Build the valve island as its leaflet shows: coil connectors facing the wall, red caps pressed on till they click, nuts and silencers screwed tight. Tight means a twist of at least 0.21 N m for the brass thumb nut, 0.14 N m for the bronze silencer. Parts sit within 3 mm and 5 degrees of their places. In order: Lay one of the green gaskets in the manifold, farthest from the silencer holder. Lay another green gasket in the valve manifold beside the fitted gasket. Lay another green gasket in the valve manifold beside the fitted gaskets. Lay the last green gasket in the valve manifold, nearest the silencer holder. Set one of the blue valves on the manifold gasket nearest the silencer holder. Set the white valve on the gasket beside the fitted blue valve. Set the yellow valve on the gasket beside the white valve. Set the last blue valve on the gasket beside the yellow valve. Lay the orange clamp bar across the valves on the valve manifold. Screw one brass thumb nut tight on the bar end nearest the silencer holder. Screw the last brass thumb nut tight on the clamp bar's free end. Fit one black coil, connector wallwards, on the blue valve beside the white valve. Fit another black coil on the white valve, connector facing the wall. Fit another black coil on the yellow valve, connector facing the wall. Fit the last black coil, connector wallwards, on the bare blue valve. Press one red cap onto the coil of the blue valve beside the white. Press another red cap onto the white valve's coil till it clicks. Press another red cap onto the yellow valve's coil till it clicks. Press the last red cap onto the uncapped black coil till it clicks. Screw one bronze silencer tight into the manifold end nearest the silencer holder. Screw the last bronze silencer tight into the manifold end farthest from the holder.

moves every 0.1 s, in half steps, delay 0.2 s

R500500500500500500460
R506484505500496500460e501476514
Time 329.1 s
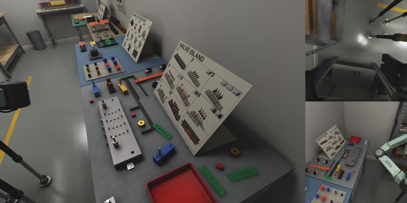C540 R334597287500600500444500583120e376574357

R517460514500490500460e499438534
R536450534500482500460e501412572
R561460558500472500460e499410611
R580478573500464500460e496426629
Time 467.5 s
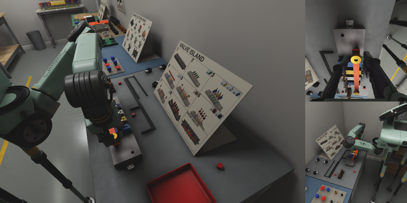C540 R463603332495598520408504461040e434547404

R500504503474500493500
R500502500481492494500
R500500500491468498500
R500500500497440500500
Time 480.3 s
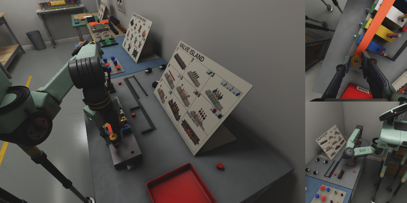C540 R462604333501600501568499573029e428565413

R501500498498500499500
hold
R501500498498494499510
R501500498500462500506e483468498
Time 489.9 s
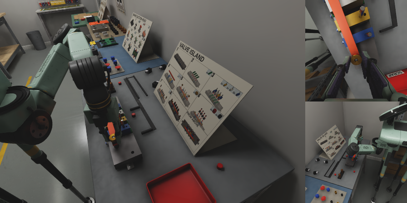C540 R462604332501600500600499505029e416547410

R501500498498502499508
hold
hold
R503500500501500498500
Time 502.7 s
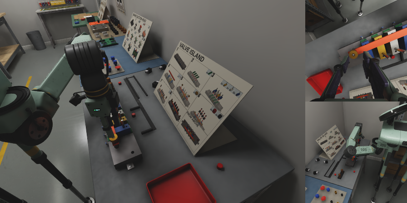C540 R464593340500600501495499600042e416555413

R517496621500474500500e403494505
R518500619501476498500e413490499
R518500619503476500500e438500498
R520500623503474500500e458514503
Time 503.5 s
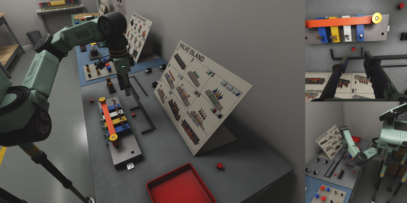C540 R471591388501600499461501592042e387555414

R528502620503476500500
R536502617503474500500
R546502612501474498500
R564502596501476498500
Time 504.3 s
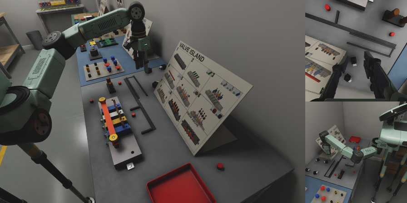C540 R490592434500600498430501571042e407556415

R533592511504480498500
R514578505504488498500
R506558500501494498500
R503530500
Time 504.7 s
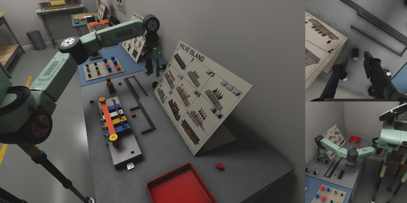C540 R500611439500600500419500559042e413564417

R501510498
hold
R500500500
R500504500
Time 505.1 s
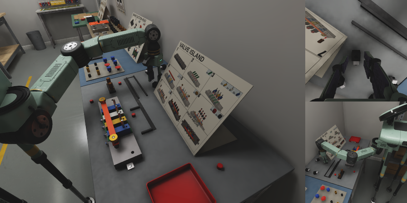C540 R500615438500600500419500558042e413566417

R500522500
R500538500502498501500
R500536500
R500522500
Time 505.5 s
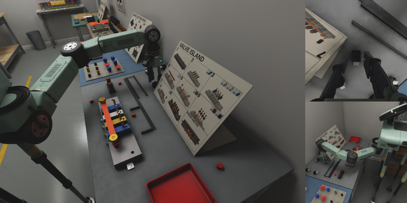C540 R500618438500600500419500558042e412567418

R500510500
hold
hold
R500500500500500500481
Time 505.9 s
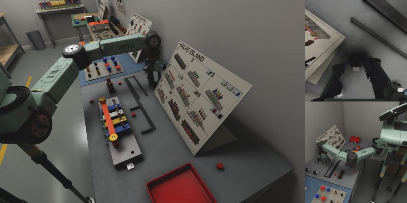C540 R500622438500600500418500558042e412569418

hold
hold
hold
hold
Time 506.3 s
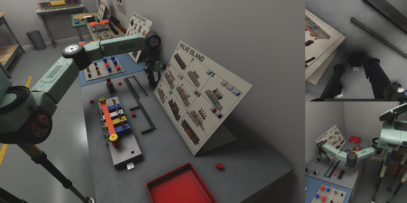C540 R500622438500600500418500558032e412569418

hold
hold
R500498500500500500496
hold
hold
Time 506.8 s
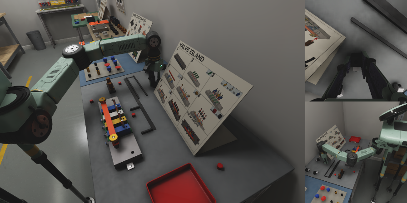C540 R500622438500600500418500558026e412569418

R500500500
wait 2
R498472499500502500500
R497440495500504500500
R488414484500510500500
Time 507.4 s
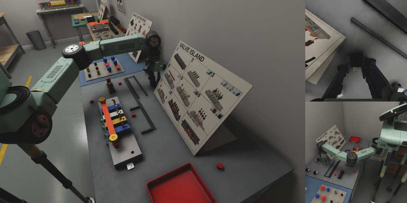C540 R500620438500600500419500558025e412568418

R478404473500518500500
R466408457500520500500
R454420441499520502500
R443440429499520502500
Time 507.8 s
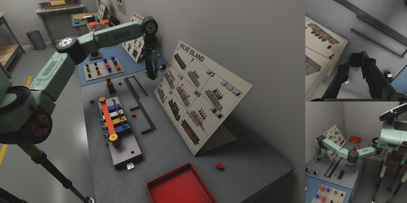C540 R496601433501600501425500567025e408558416

R437458421499520502500
R432474414499520502500
R430486412497520500500
R430494412497520500500e437494493
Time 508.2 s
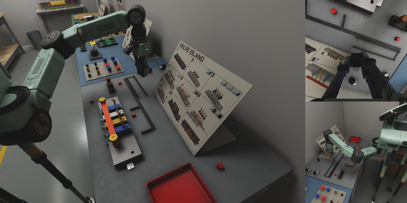C540 R483591416501600502436499577025e395553415

R432500411497520503500
R429500408497520503500
R429502411499520502500
R435502419497518500500
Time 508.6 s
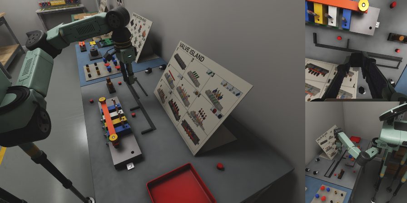C540 R466590395501600502450499586025e382553413

R444506430496516502500e464506492
R460516449497512503500
R477524469
R491518486497502500500
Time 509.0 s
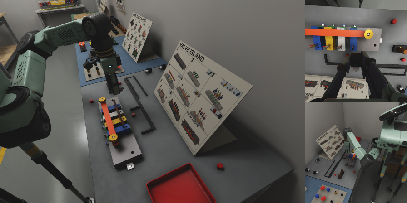C540 R455593381500600501459499591025e374554411

R498506496
hold
R501500498
hold
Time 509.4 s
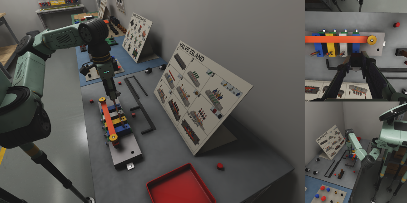C540 R455594380501600500459500591025e373556412

hold
R498502499500502500500
R497504500502504501500
R497508500
R500514500
R500520500
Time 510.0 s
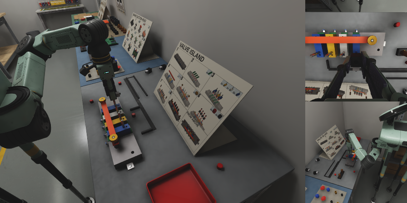C540 R454595380500600501461499592025e373556412

R500524500
R498526499
R500528500
R500526500
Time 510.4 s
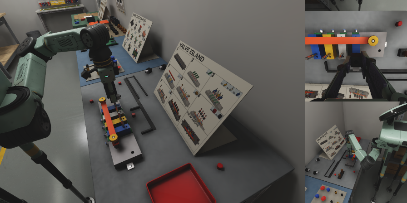C540 R454600380500600501461499592025e373559413

R500522500
R500516500
R500512500
hold
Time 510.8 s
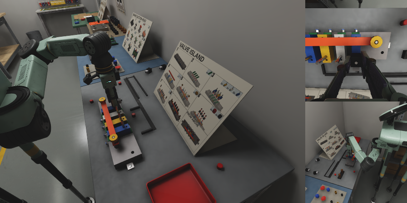C540 R454605380500600501461499592025e372561413

hold
hold
R500500500500500500510
R500500500500500500507
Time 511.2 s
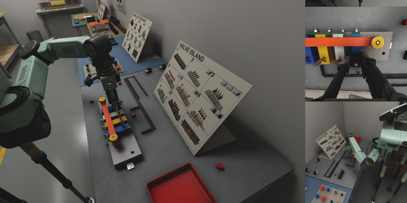C540 R454606380500600501461499592025e372562413

hold
hold
hold
hold
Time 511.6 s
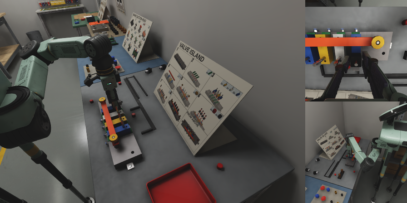C540 R454606380500600501461499592033e372562413

R500476500e498484496
R500452500e499472492
R498440499e502470491
R500446500e505476494
R500466500e504484495
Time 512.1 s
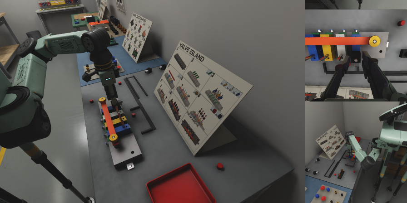C540 R454598380500600501461499592033e372557412

hold
hold
hold
B501502500
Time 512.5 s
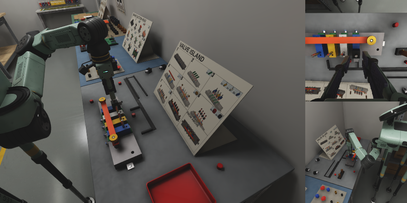C540 R454593380500600501461499592033e373555412

B504508500
B507517500
B511526500
B514532500
B515535500
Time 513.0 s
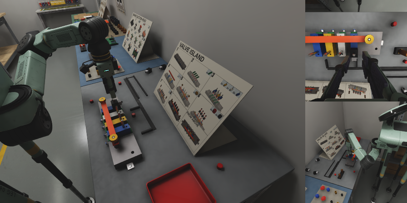C540 R454593385500600501461499592033e373555419

B516536500
B516536499
B514533499
B512528500
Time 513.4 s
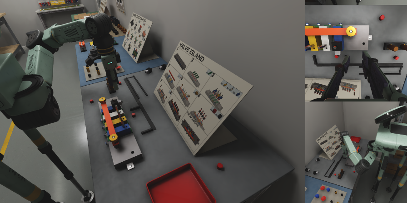C540 R454594404500600501461499592033e373555435

B509521500
B506512500
hold
R501498498500500500500
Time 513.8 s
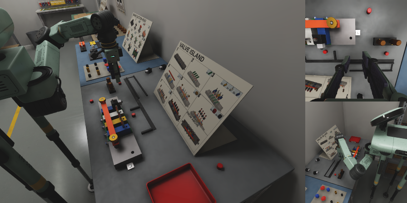C540 R454594414500600500461500592033e373555446

hold
R500500500
hold
hold
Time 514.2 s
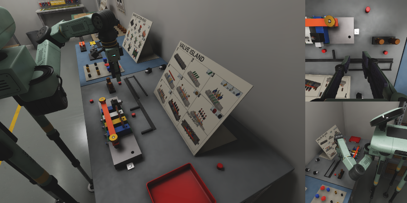C540 R455593414500600500461500592033e373555446

R513504525500496500509
R528510553500490500500
R541516578500484500500
R549518593500482500500
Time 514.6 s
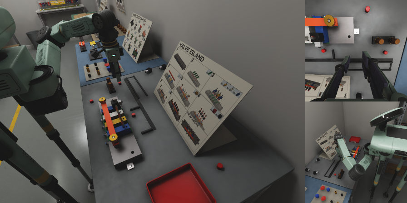C540 R456594417500600500459500591034e374556446

R550518597501482498500e527506508
R552518601501482498500
R551518600501482498500
R554518603503480500500
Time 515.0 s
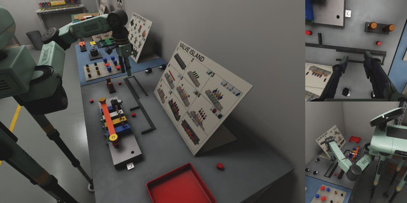C540 R466598437500600499448500585042e381559449

R552518601503480500500
R552518601504480498500
R554522603503480497500
R552524599501482498500
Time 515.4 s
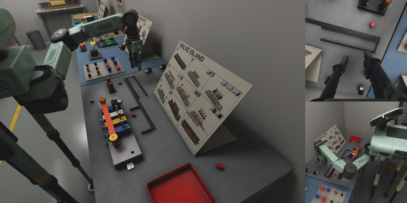C540 R477602458499600499436500577042e392561451

R545534585503484500500
R537542570504484498500
R524544545
R513542525503496497500
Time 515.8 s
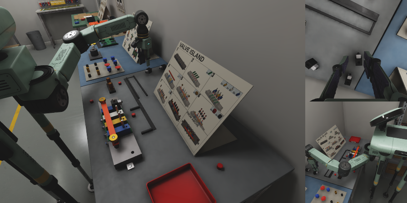C540 R487608478499600499427500568042e404565452

R505524510
hold
hold
R501500498
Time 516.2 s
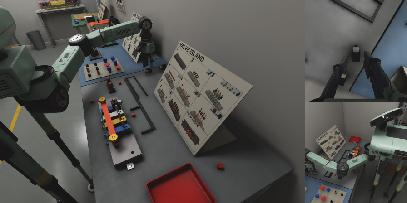C540 R490615483500600500425500566042e405568452

hold
R500512500
R500532500499498502500
R503540500
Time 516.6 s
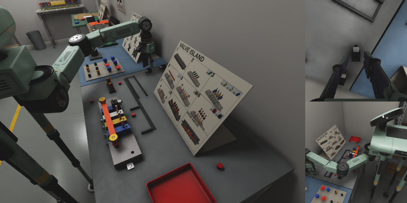C540 R490615483501600500425500566042e405568453

R503530500
R500514500
R500504500
hold
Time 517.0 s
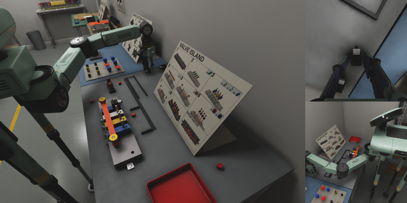C540 R490622483500600500424500565042e405571453

R500500500500500500481
R500500500
hold
hold
hold
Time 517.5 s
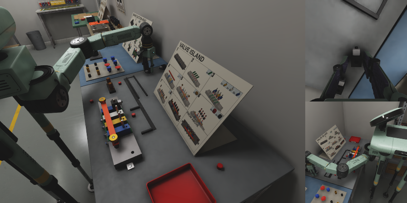C540 R490622483500600500424500565033e406571453

hold
hold
R500500500500500500496
hold
hold
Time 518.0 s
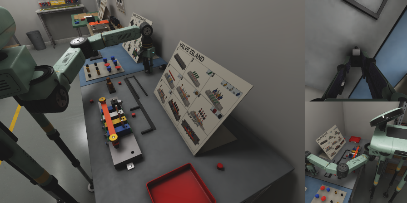C540 R490622483500600500424500565025e406571453

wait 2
R498472496500494500500
R496440489500484500500
R492414472502464501500
R486408453502442501500
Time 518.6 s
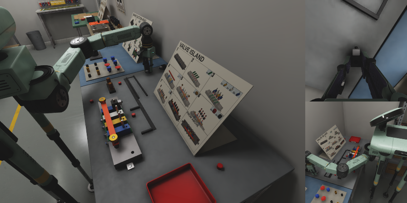C540 R490616481500600500421500561025e405568453

R480414432500432500500
R476430415498430499500
R474448403497430500500
R470460397496430502500e460450481
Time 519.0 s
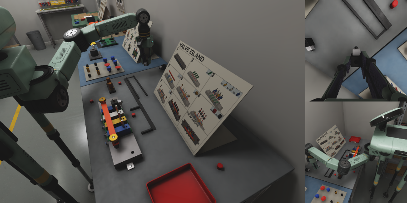C540 R487600470500600501403500525025e399557450

R469470390497428500500
R469480390499430502500e466468484
R468488387497428500500e474484490
R470492389496430502500e480496496
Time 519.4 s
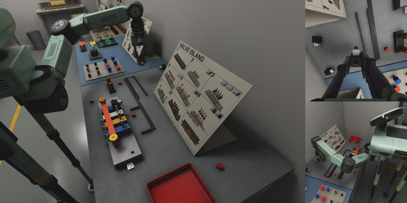C540 R481592448500600501404501473025e391547446

R468494387497430500500e486494495
R468498384497428500500e496500499
R470500386497428500500e506508505
R468502387497430500500e513500501
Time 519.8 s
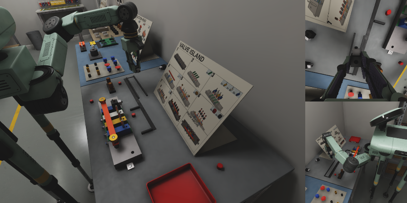C540 R474590424500600501430501428025e387546445

R468502387497430500500e518492497
R468500387497430500500e533498502
R470500386497428500500e547502504
R470500386497428500500e558498500
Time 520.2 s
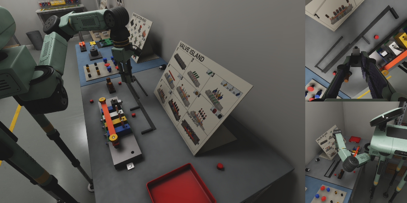C540 R468590400501600501475501403025e391545445

R470502397496436502500e565500499
R474506411496444502500e569504497
R481516433499458502500e564514503
R489522461499476502500e547520504
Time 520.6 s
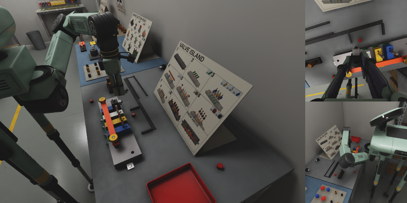C540 R461591377500600500525500403025e404544444

R496518480e526518507
Re509508502
hold
R500498500
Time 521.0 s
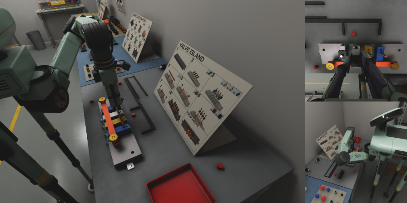C540 R459594370500600500540500408025e411547445

hold
R500500500500498500500
hold
R497502500
R497506500500500503500
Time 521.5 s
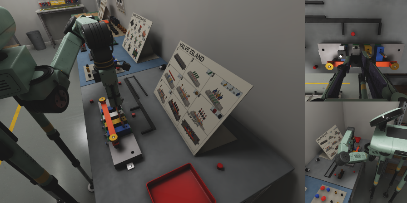C540 R459594370500600500541500409025e411547445

R500512500
R501518498
R500522500
R500524500
